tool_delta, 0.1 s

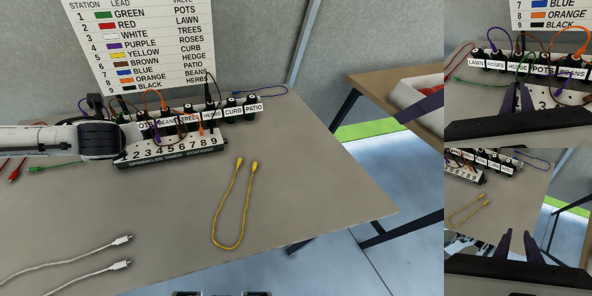R 368 224 278, -15 94 31, 90 0 43, 32. L -311 412 373, -38 70 61, 85 0 53, 11. Base. Head 0 50. Camera 493, 0 76 64, 100 0 0

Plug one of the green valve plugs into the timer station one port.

L500500500500500500489 E501500
